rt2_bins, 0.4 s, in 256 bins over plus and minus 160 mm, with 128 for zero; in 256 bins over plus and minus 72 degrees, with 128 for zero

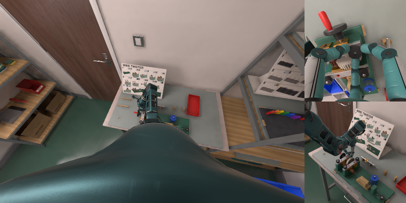R 470 96 128, 0 0 -100, 57 -82 -1, 26, tips 0 -22 152, 19 11 153, -18 10 153. Base. Camera 97 4 912, 50 3 -87, 7 -100 0

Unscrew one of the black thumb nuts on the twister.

0 128 128 128 128 128 128 188 128 123 129 134 132 129 122 132 129 128 128 128
